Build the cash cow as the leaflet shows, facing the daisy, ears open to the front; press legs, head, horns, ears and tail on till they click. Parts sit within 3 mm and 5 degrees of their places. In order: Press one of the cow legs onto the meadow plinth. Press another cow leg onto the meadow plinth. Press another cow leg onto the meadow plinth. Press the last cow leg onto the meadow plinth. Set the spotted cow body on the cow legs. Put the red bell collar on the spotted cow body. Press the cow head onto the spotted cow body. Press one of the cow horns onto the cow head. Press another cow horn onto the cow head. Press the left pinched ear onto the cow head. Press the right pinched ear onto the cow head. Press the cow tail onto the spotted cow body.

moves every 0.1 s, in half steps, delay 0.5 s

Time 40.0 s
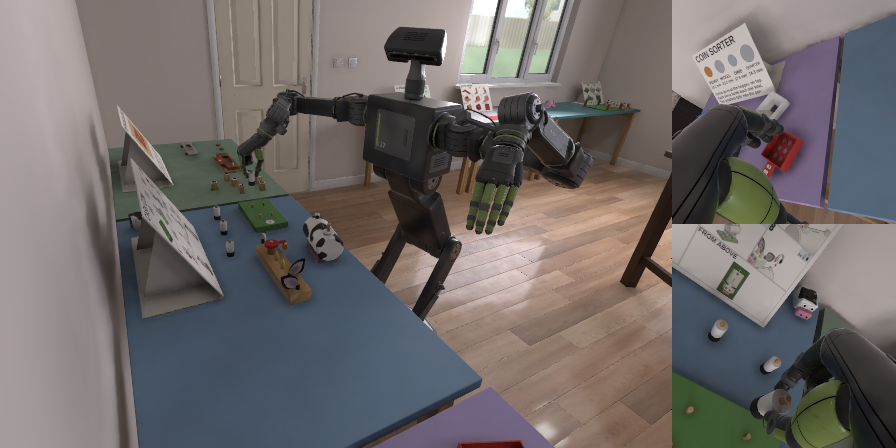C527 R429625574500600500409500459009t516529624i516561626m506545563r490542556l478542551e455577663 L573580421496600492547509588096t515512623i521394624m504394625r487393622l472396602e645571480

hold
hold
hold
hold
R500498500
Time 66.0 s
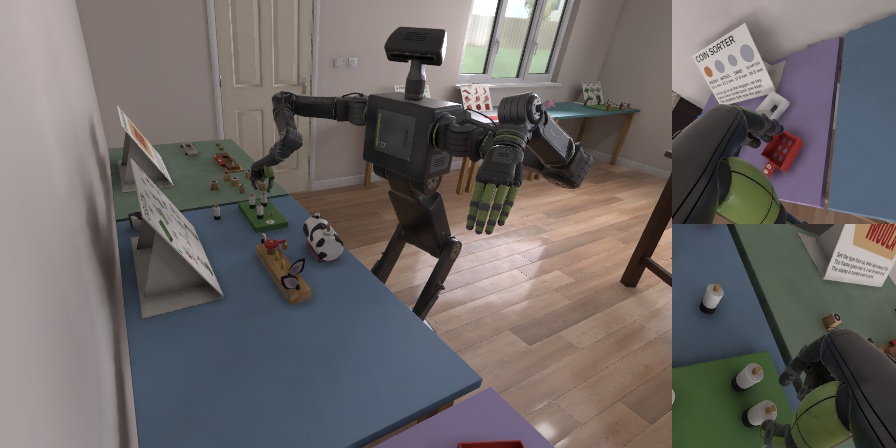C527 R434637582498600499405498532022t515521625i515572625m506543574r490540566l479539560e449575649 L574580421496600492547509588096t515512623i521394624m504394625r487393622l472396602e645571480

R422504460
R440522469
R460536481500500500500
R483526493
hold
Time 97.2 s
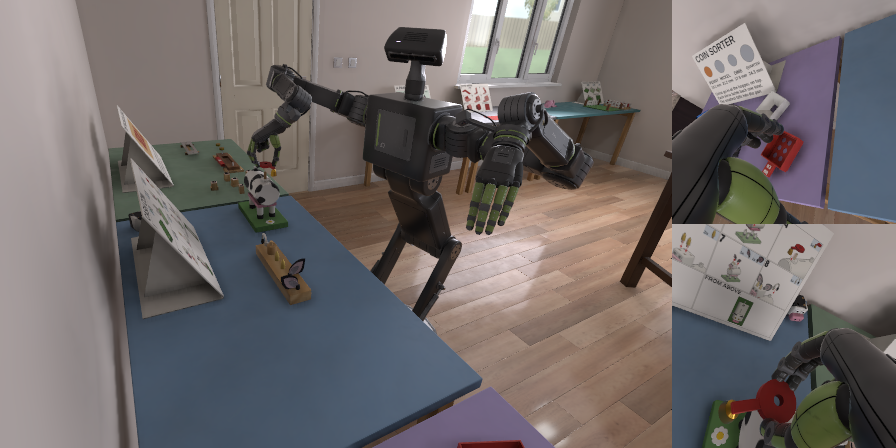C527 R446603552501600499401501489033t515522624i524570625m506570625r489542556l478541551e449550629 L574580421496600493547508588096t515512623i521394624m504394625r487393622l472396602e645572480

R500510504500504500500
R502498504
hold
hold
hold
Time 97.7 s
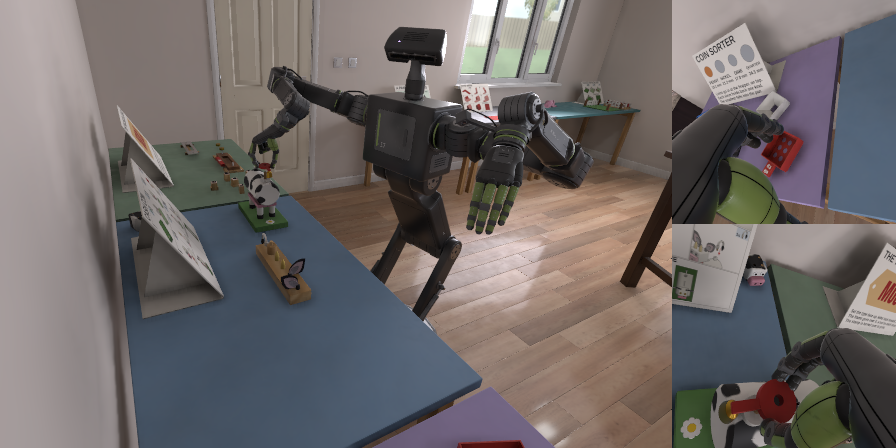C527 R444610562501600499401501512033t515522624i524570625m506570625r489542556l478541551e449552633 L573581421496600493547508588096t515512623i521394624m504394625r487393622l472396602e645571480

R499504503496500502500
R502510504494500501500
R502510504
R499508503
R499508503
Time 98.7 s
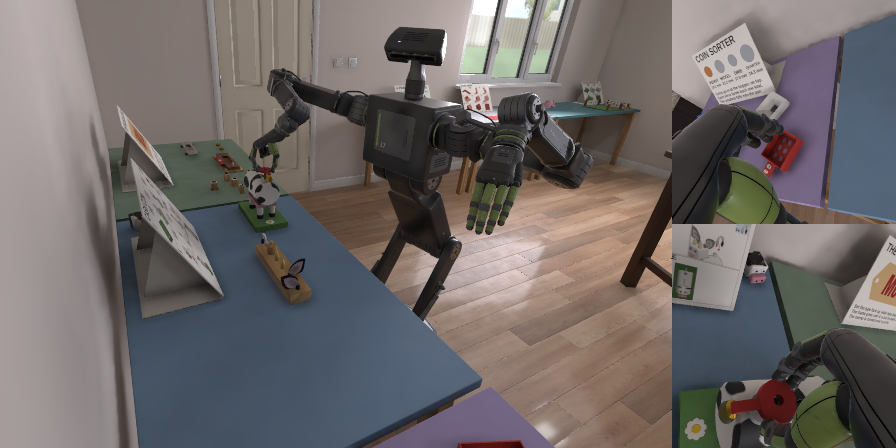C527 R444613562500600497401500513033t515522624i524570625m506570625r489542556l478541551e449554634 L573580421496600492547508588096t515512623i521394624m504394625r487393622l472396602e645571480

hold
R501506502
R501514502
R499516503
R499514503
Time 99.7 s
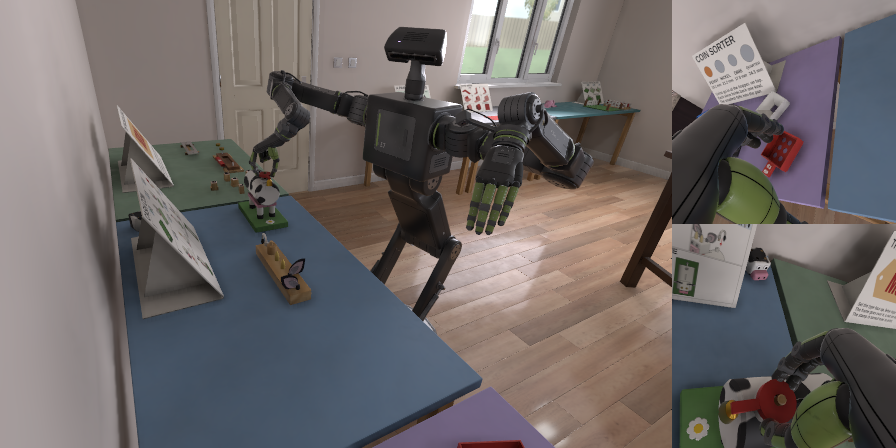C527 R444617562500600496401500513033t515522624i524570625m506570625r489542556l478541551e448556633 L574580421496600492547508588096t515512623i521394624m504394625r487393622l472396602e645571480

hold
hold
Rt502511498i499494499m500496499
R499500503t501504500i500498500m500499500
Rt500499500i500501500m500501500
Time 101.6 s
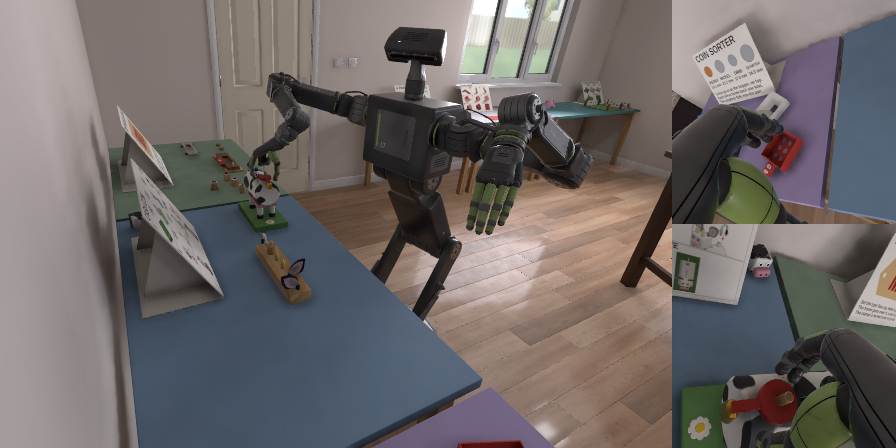C527 R444619562500600496401500513055t515512625i524581626m506581625r490541565l478540559e448557633 L574580421496600493547508588096t515512623i521394624m504394625r487393622l472396602e645571480

R499486503l500499501
R499472503
R500460504
R500456504500502500500
R502464508502516499500
R501472511504530498500e504476478
R500476513504534498500e509464475
R500476516504536500500e514454475
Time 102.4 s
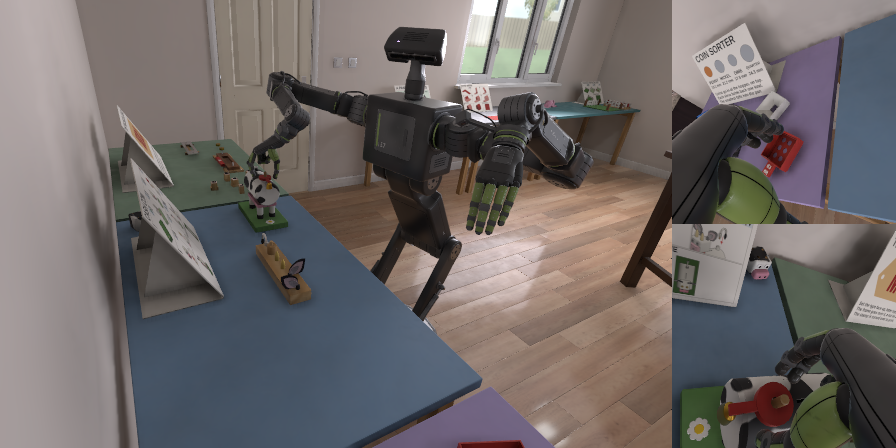C527 R444616562500600496401500513055t515512625i524581626m506581625r490540566l478539560e448555634 L573580421496600493547508588096t515512623i521394624m504394625r487393622l472396602e645571480

R499478519504536500500e517450477
R497480520504536498500e519452481
R496484522503536496500e517464484
R494486523505536497500e515468485
R494488523505538497500e510478485
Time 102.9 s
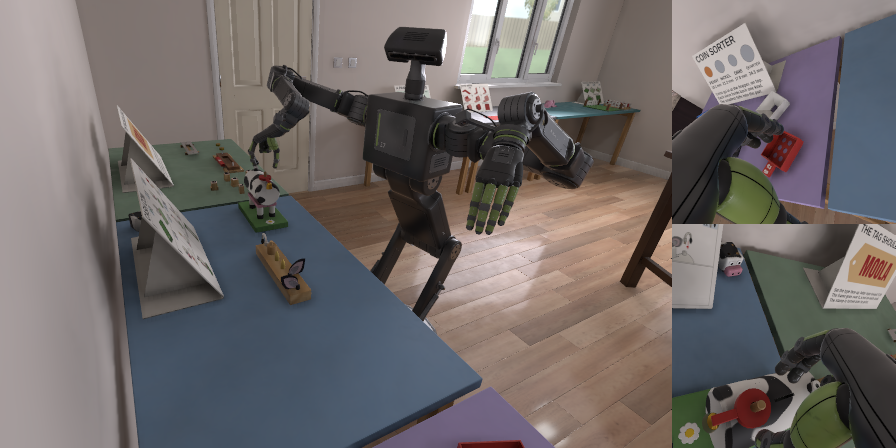C527 R444607564500600498406501534055t515512625i524581626m506581625r490540566l478539560e450546629 L573581421496600492547508588096t515512623i521394624m504394625r487393622l472396602e645571480

R494490523503536496500
R494492526503536496500
R495494528503536496500
R495496528503536496500
R493496529503536496500e504492500
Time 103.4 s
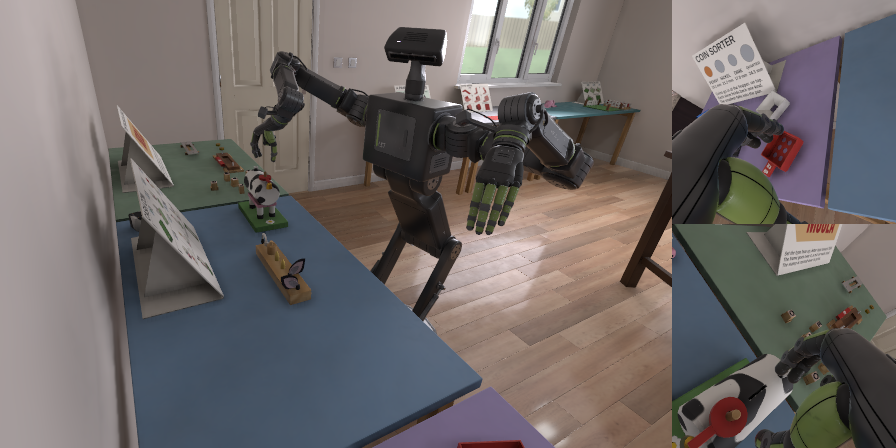C527 R443603569502600502424500564055t515512625i524581626m506581625r490540566l478539560e455537625 L574580421496600492547509588096t515512623i521394624m504394625r487393622l472396602e645571480

R493498529503536496500e509482500
R494498526503536496500e504492503
R494498526503536496500e498504505
R493500529500536496500e497508511
R493500529500536496500
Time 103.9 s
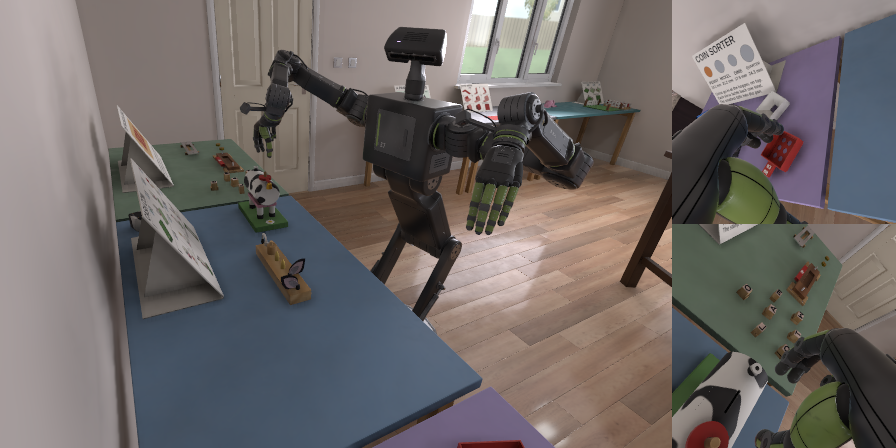C527 R442601576506600503451501587055t515512625i524581626m506581625r490540566l478539560e455537626 L573580421496600492547508588096t515512623i521394624m504394625r487393622l472396602e645571480

R494498531500536496500
R496498530500536496500
R495498528500536496500
R493500529500536496500
R491500530500536496500e500504516
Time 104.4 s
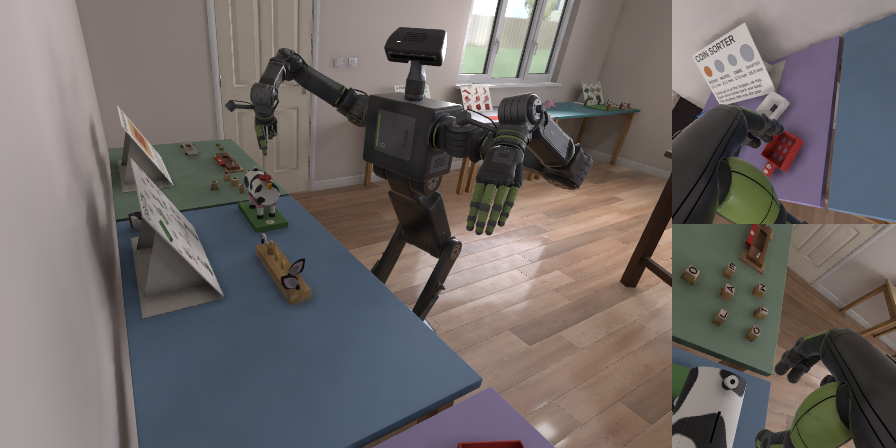C527 R440601583511599501487501599055t515512625i524581626m506581625r490540566l478539560e455537629 L573580421496600493547508588096t515512623i521394624m504394625r487393622l472396602e645572480

R491500530500534496500e502498517
R493498529500534496500e502502520
R491498530498536496500e499508523
R491498530498536496500e500510525
R490498528498536496500e501510527
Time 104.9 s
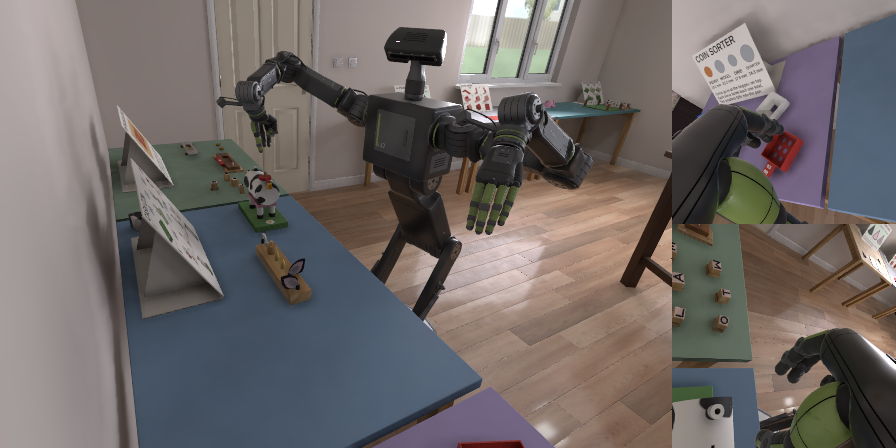C527 R438601590515599496522501597055t515512625i524581626m506581625r490540566l478539560e454539634 L573580421496600493547508588096t515512623i521394624m504394625r487393622l472396602e645572480

R490500528498536496500e501510527
R492498527498536496500
R492498527496536497500
R491500530496536497500
R491500530496536497500
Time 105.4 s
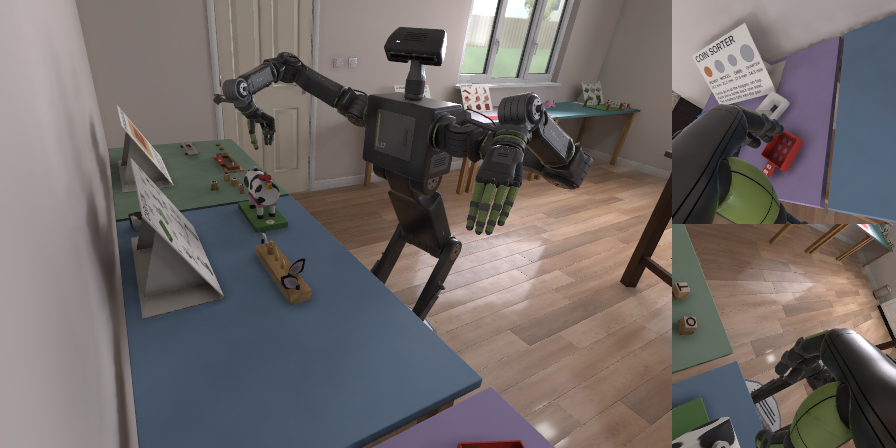C527 R436601597516598490551500586055t515512625i524581626m506581625r490540566l478539560e454541641 L573580421496600493547508588096t515512623i521394624m504394625r487393622l472396602e645572480

R488498529496536497500e504526537
R488498529496536497500e505528538
R489500531496536497500e505530538
R489500531496536497500e507530539
R489500531496536497500e507536537
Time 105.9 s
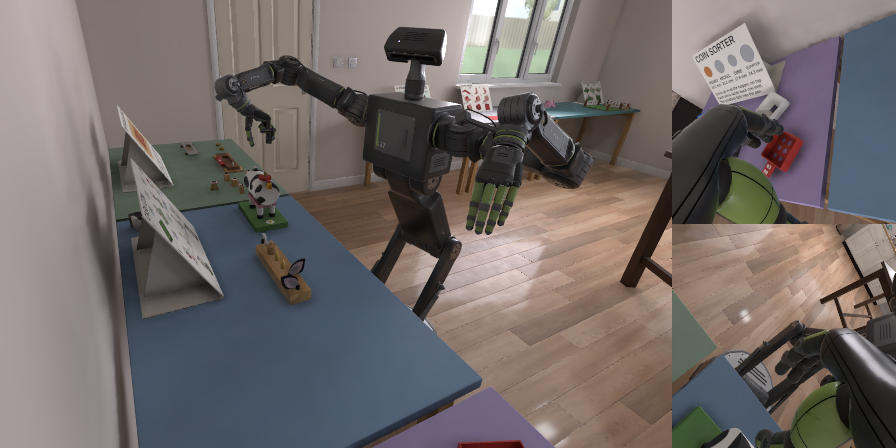C527 R433601604514597482578500563055t515512625i524581626m506581625r490540566l478539560e455545651 L573580421496600492547508588096t515512623i521394624m504394625r487393622l472396602e645571480

R487498530496536500500
R486498533496536500500
R486498533496536500500e512530535
R486498533497536499500
R484500534497536499500
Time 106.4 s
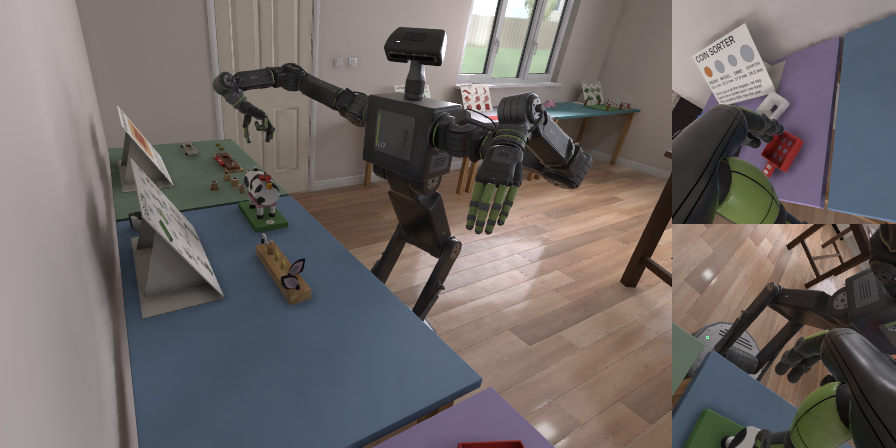C527 R430601611509596475594500533055t515512625i524581626m506581625r490540566l478539560e457553662 L573580421496600492547509588096t515512623i521394624m504394625r487393622l472396602e645572480

R483498532496536500500
R484500534496536500500
R481500536496536502500
R479500536496536502500
R477500537496536502500
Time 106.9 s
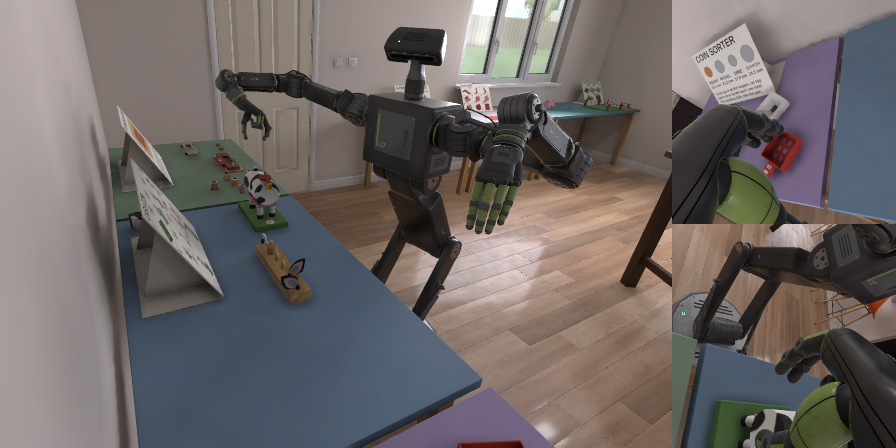C527 R424601620499595470600500495055t515512625i524581626m506581625r490540566l478539560e461561671 L573580421496600492547509588096t515512623i521394624m504394625r487393622l472396602e645571480

R474498539495536503500
R473500542495536503500
R471506543496536502500
R469516544497536504500
R467526545497536504500
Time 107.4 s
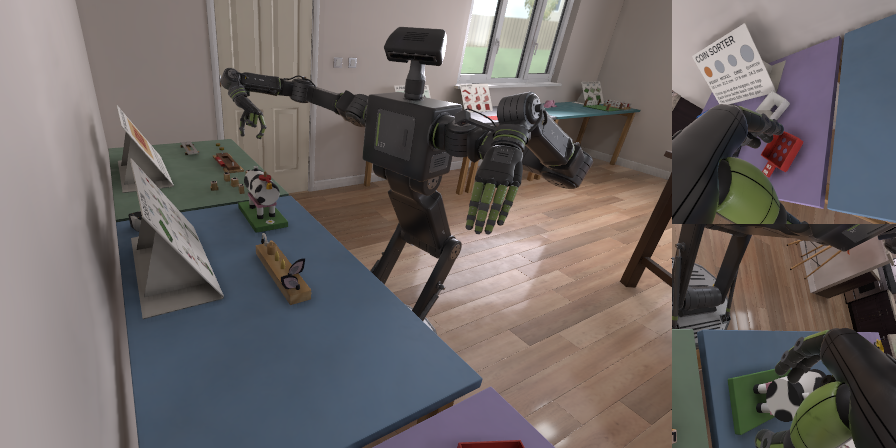C527 R419602629488594468593500464055t515512625i524581626m506581625r490540566l478539560e466567679 L573580421496600492547508588096t515512623i521394624m504394625r487393622l472396602e645571480

R466536543497536504500
R466550539497536504500
R466566534497536504500
R465576532499534503500
R462580534499530503500
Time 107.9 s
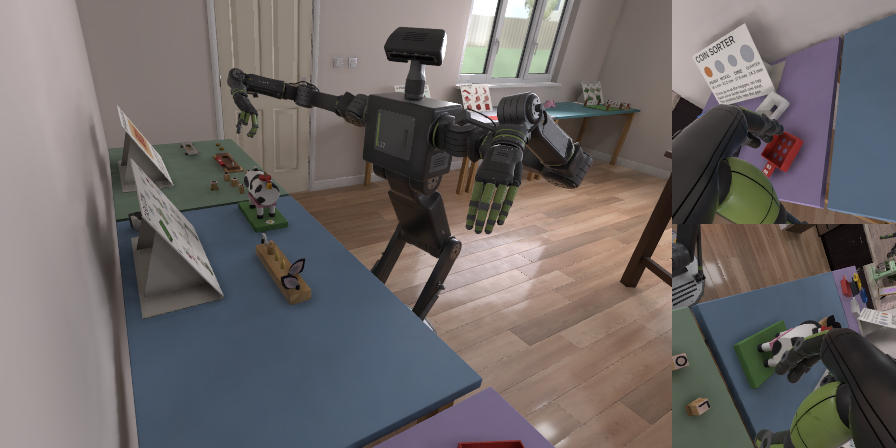C527 R409604641475592471575500434055t515512625i524581626m506581625r490540566l478539560e470574684 L573580421496600492547509588096t515512623i521394624m504394625r487393622l472396602e645571480

R460582535497524504500
R463576533499516503500
R468564529501508502500
R480538518
hold
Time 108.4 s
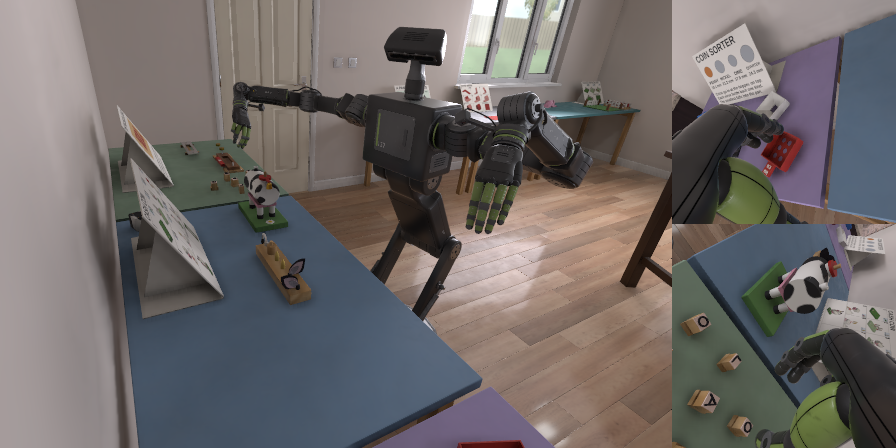C527 R399622651465591479549499413055t515512625i524581626m506581625r490540566l478539560e473577686 L573580422496600492547509588096t515512623i521394624m504394625r487393622l472396602e645571480

R502498499499500503500
hold
hold
hold
hold
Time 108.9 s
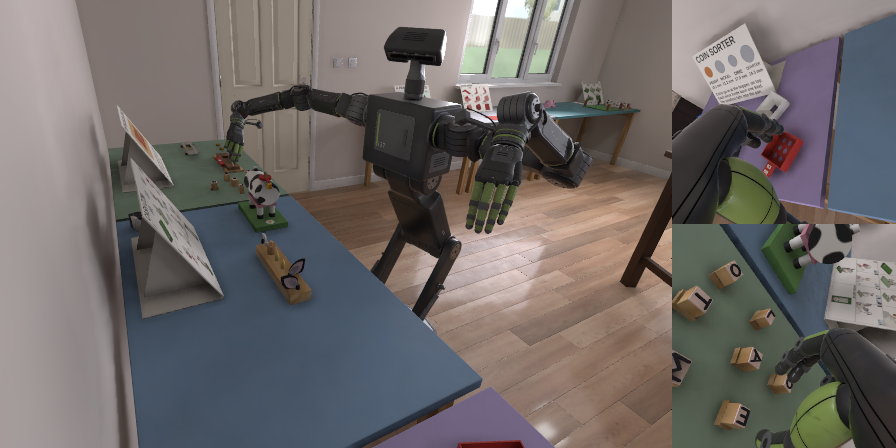C527 R391638659462591483540499408055t515512625i524581626m506581625r490540566l478539560e466573679 L573580421496600492547509588096t515512623i521394624m504394625r487393622l472396602e645571480

R502498499
R504498498
hold
hold
B501500501
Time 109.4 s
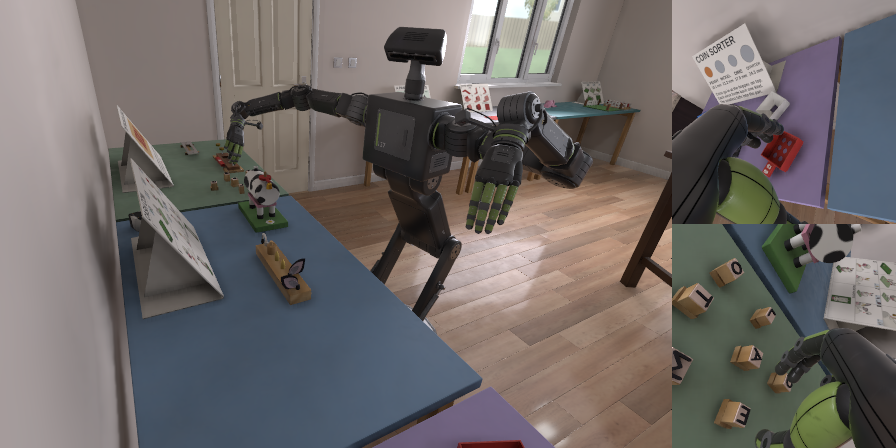C527 R391638658461591482540499408055t515512625i524581626m506581625r490540566l478539560e466573679 L573580422496600492547509588096t515512623i521394624m504394625r487393622l472396602e645571480

B507499508
B517498522
B529497537
R491502491502500499500 B541497550
B549497559
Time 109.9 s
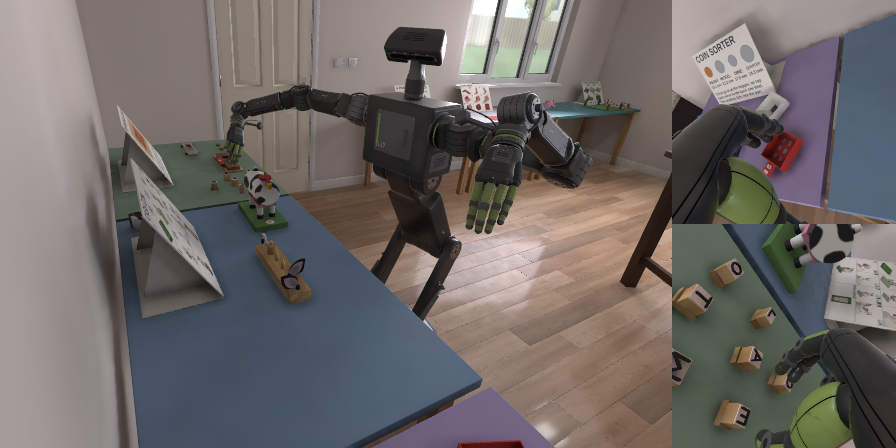C527 R391638658461591482540499408055t515512625i524581626m506581625r490540566l478539560e466573679 L573580422496600492547509588096t515512623i521394624m504394625r487393622l472396602e645571480

B552497565
B553497566
R507494502 B550497562
B546497557
B537497547
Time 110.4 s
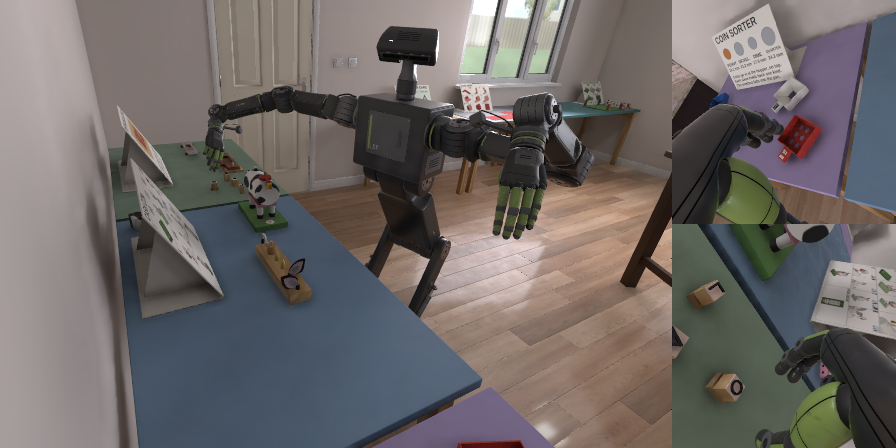C527 R369638619464591477553499415055t515512625i524581626m506581625r490540566l478539560e440573651 L585580413497600492533509594096t515512623i521394624m504394625r487393622l472396602e646572481

R505496505 B526498533
B514499517
hold
hold
hold
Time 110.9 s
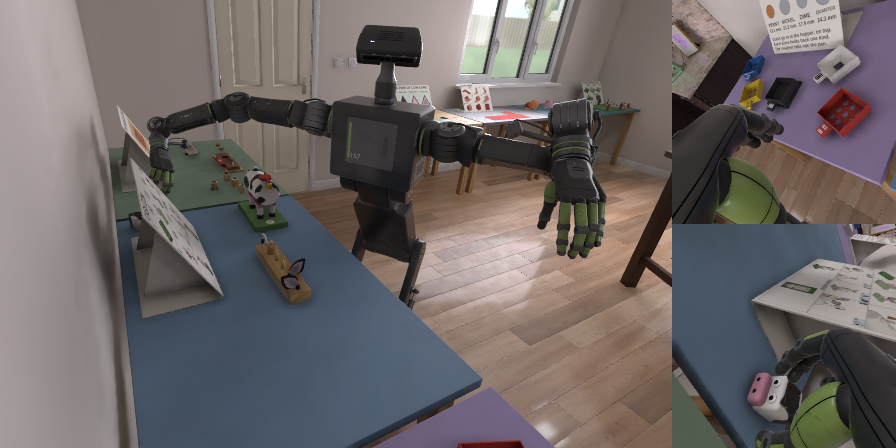C527 R348638555471591470571500430055t515512625i524581626m506581625r490540566l478539560e411573605 L605580403499600492511508599096t515512623i521394624m504394625r487393622l472396602e651571485

hold
hold
hold
hold
hold
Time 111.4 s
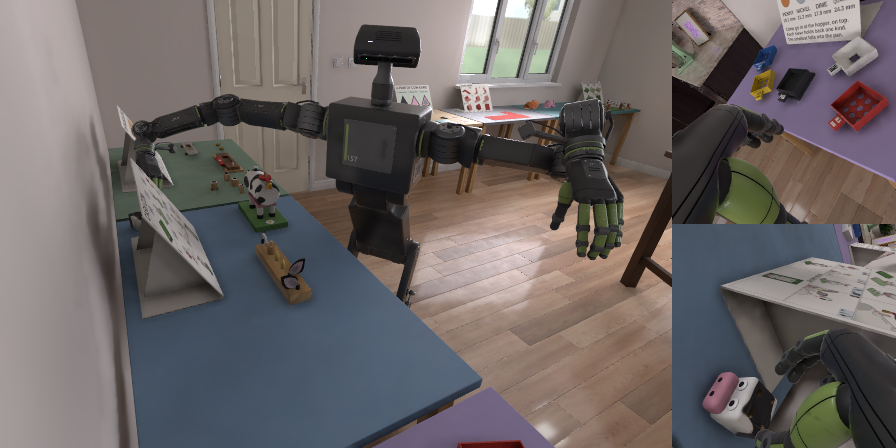C527 R347638549471590468573499432055t515512625i524581626m506581625r490540566l478539560e408573598 L609580404499600491508509599096t515512623i521394624m504394625r487393622l472396602e651571485

hold
R497524488t500490500i500511500m500511501
R492548475500498502500
R488558473m500509500e484524431 Le500498500
R484556479500500500500
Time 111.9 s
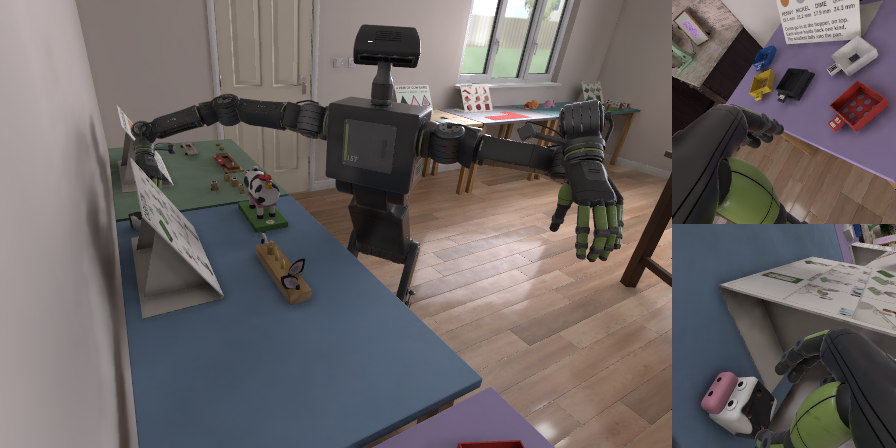C527 R347638547471591469573500432055t515512625i524581626m506581625r490540566l478539560e408573597 L608580403500600492508508599096t515512623i521394624m504394625r487393622l472396602e651571485

R487546487
R491532491t500499500
R496516496
hold
R502498502
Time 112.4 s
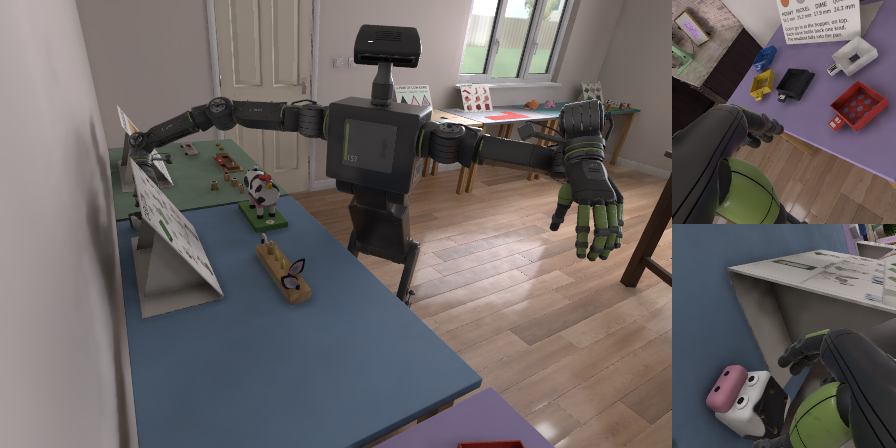C527 R344650542471591469574500432075t515502625i524592626m506592625r490540566l478539560e405577583 L608580403500600491508509599096t515512623i521394624m504394625r487393622l472396602e651571485

hold
hold
Rt500504500i500497500m500495500
Ri500496500
Rt500504500m500495500
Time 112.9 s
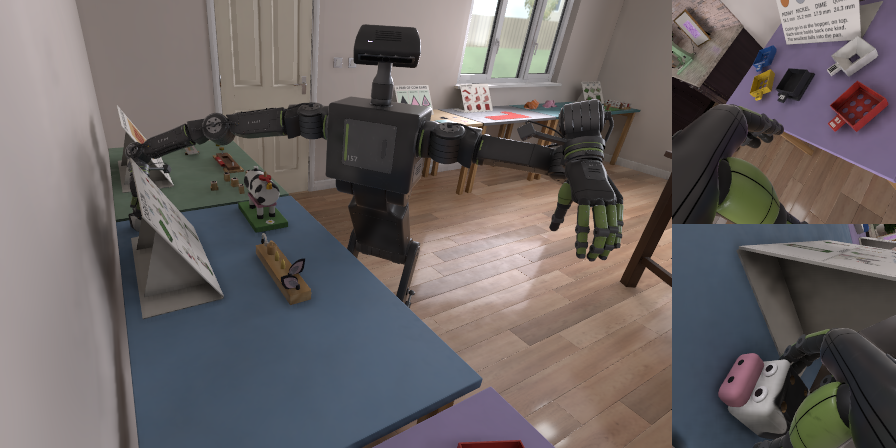C527 R343655541471591469574500432076t515501625i524592626m507593625r490540566l478539560e405585576 L608580403499600491508509599096t515512623i521394624m504394625r487393622l472396602e651571485

Rt500504500i500496500m500495500
Rt500504500i500496500m500495500
Rt500504500i500496500m500495500
Rt500504500i500496500m500495500
Rt500504500i500496500m500495500
Rt500504500i500496500m500495500
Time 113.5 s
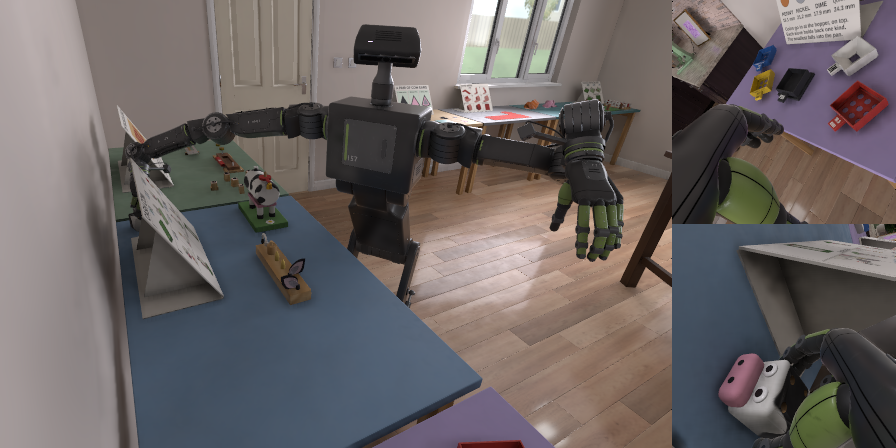C527 R343655541471591469574500432068t515505625i524588626m506587625r490540566l478539560e405585576 L608580403500600492508508599096t515512623i521394624m504394625r487393622l472396602e651571485

Rt500504500i500495500m500498500
Rt500499500i500495500m500500499
Ri500499500m500499500
Rt500513499i499495499m500493499r500500499l501501499
Rt502529495i499488498m500487497r500500497l501500497
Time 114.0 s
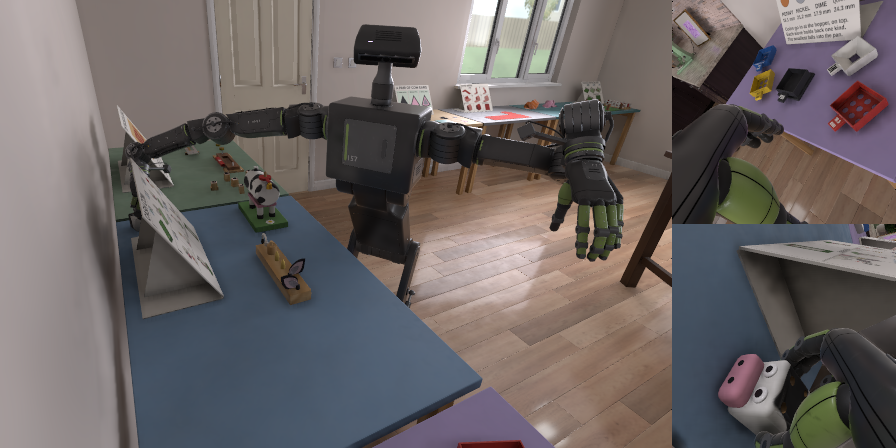C527 R343655541471591469574500432055t515511625i524582626m506580625r490540566l478539560e405585576 L608580403500600492508509599096t515512623i521394624m504394625r487393622l472396602e651571485

Rt503539490i498482497m499482495l501500497
Rm499482494r500500497l501500497
R502490502t503538489i498480496m499480494r500500497l501501497
R504480504500498500500
R522458518500488500500m500479494r500500497l500500498e501460556
R545438532500474500500r500501497l500500498e508448592
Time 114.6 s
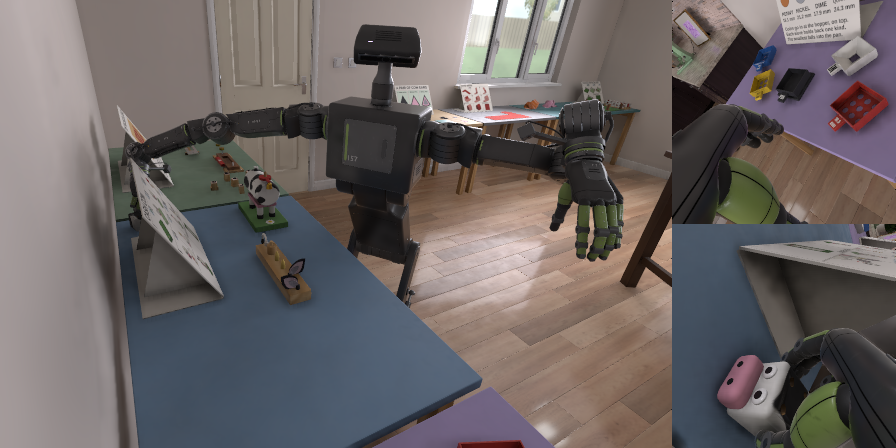C527 R343655541471591469573500432051t515513625i524578625m507578625r490540564l479539558e405585576 L608580403500600491508509599096t515512623i521394624m504394625r487393622l472396602e651571485

R552428540500466502500
R552434540500464500500
R545440536500462498500t502538490r500501498l500501498
R543446534500462498500
R543450528500462498500
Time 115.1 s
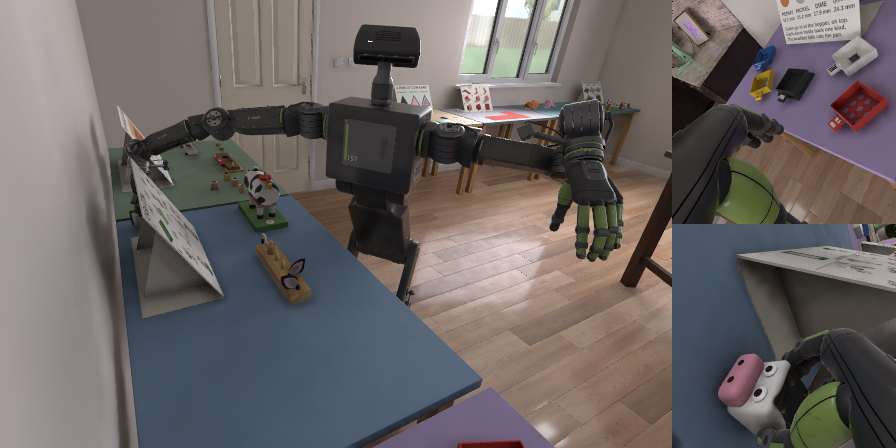C527 R346649543473591467578500437050t516514624i523579625m506578625r490540560l479540554e405576588 L608580403500600492508508599096t515512623i521394624m504394625r487393622l472396602e651571485

R546452524500460498500r500501499l500501499
R549458514502460498500
R553466507502462500500
R556474497500462500500
R557480489500462498500
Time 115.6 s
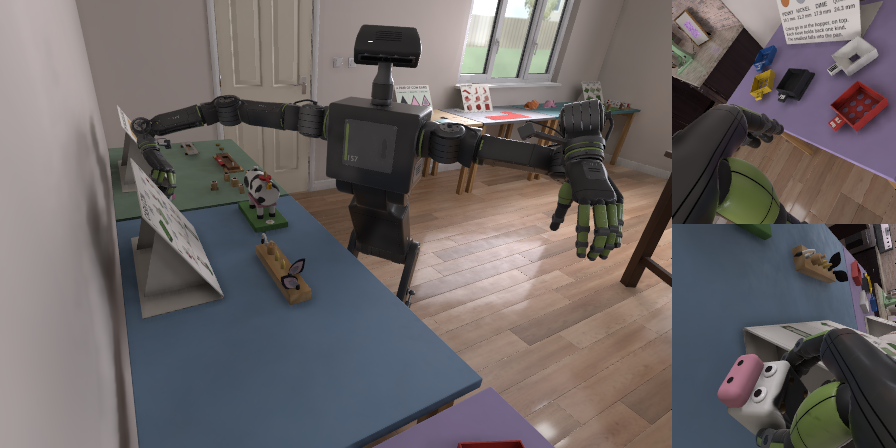C527 R359633553486590460594500467050t516513624i523578625m507578625r490541557l478541551e409574601 L608580403499600491508509599096t515512623i521394624m504394625r487393622l472396602e651571485

R555486481502462498500
R552492477500462498500
R552494475500462498500
R552494477500462500500
R552496477500462500500
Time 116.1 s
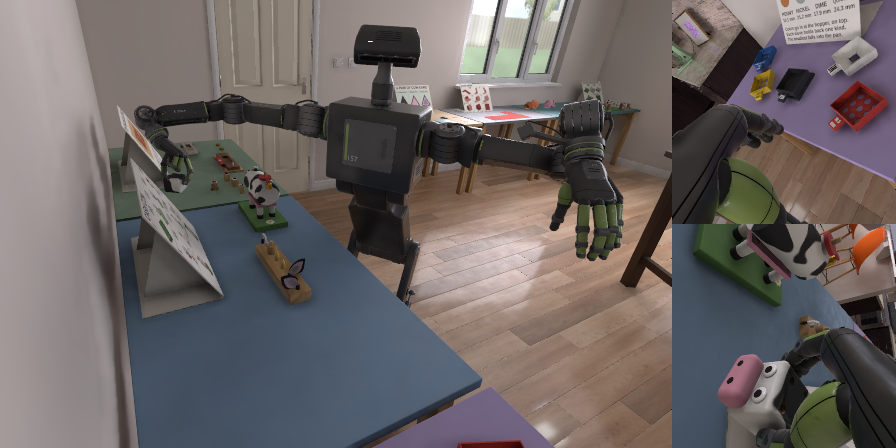C527 R375623554502591458600501507050t516513624i523578625m507578625r490542556l478542551e412575606 L608580403500600491508509599096t515512623i521394624m504394625r487393622l472396602e651571485

R550498478500464498500
R548498476500464498500
R548496476500462500500
R548494476500462500500
R544494478500462500500
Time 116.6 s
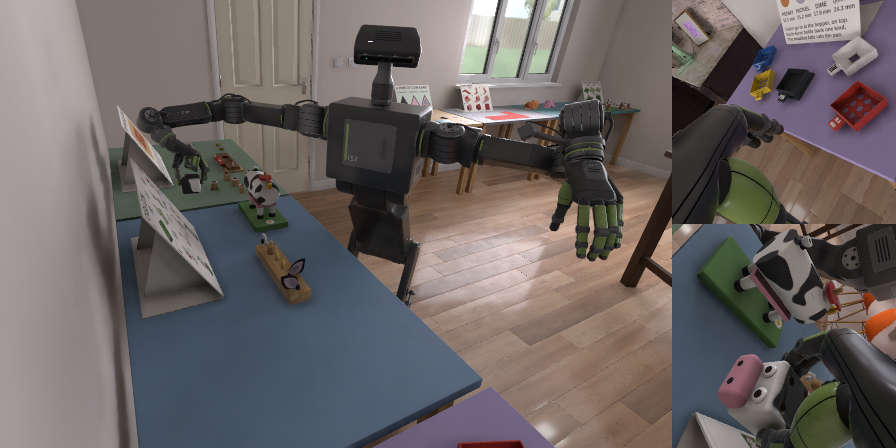C527 R388622548516591461592501539050t516513624i523578625m507578625r490542556l478542551e411574605 L608580403500600491508509599096t515512623i521394624m504394625r487393622l472396602e651571485

R544494478500462500500
R546494478500464498500e489484469 Le500502500
R546496478500464498500e493482466
R544496478500462500500e491482465
R546496478500462500500
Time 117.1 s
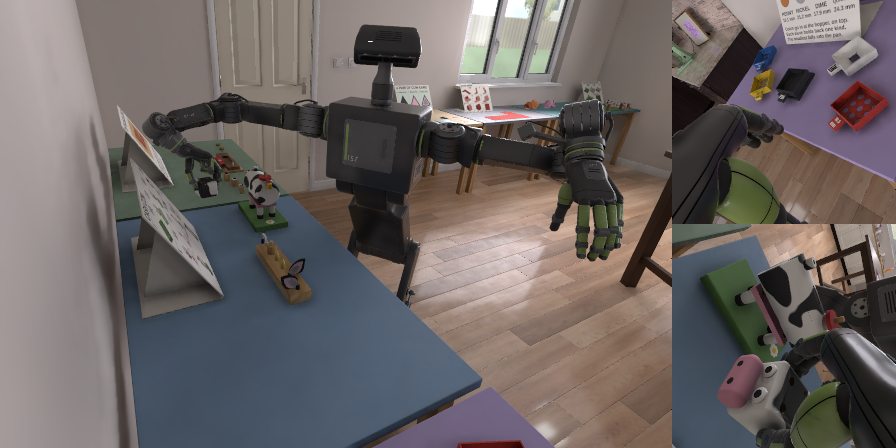C527 R402622542529591470572500569050t516513624i523578625m507578625r490542556l478542551e408572599 L608580403500600491508509599096t515512623i521394624m504394625r487393622l472396602e651571485

R546494478500462500500
R544496480500462500500
R542498480500464498500e496476454
R542496480500464498500e498478452 Le500498502
R542494480500464500500e498482450
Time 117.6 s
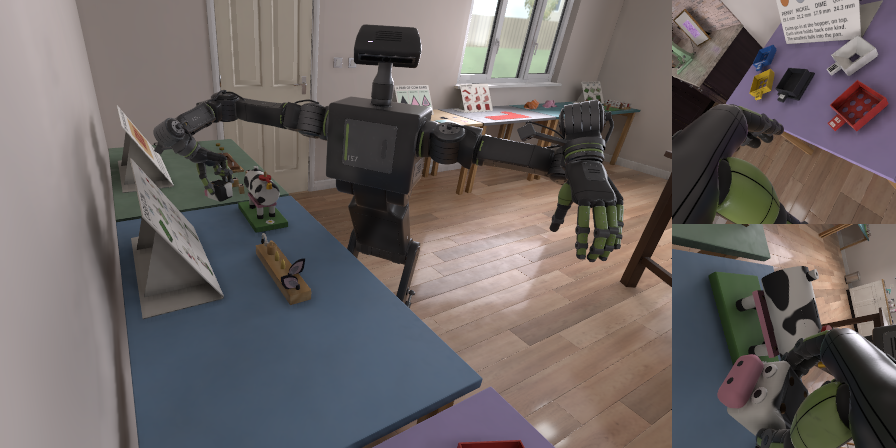C527 R415621536538591482543500590050t516513624i523578625m507578625r490542556l478542551e406568589 L609580403500600492508508599096t515512623i521394624m504394625r487393622l472396602e651572484

R542496480500464500500
R542496480500464500500
R542494480500462498500
R545496482498462498500
R545496482498464500500
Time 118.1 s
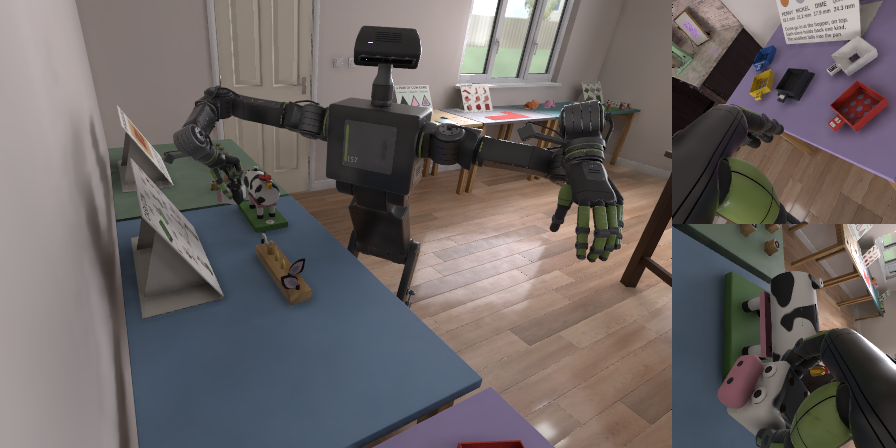C527 R427621530542591497508499600050t516513624i523578625m507578625r490542556l478542551e404563576 L609580403499600491508509599096t515512623i521394624m504394625r487393622l472396602e651572485

R543496482500464500500
R542498480500462500500e518472434
R540498480500462500500e524464434
R540496480500464500500e527472435
R545496482500464498500e531474437
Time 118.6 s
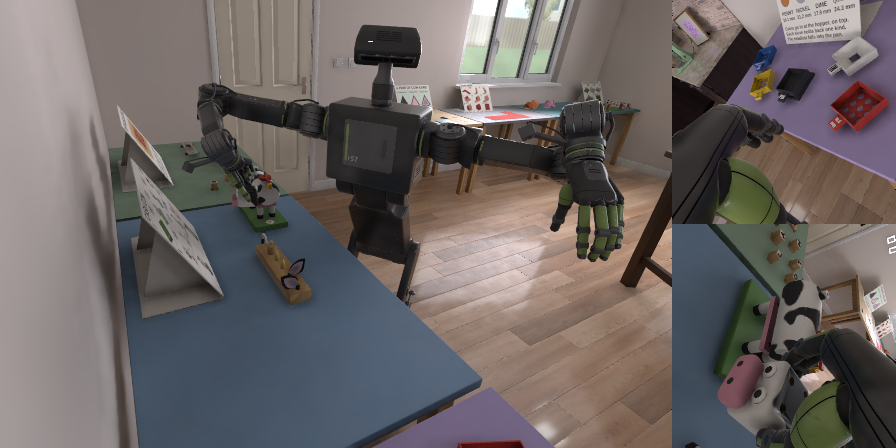C527 R439620525541591512473500596050t516513624i523578625m507578625r490542556l478542551e406559561 L609580403499600492508508599096t515512623i521394624m504394625r487393622l472396602e651572485

R542496480498462498500e537472437
R538496479498462500500e543466438
R536494477500464500500e543470442
R534490475500464498500e546470448
R530488471500464498500e552464451
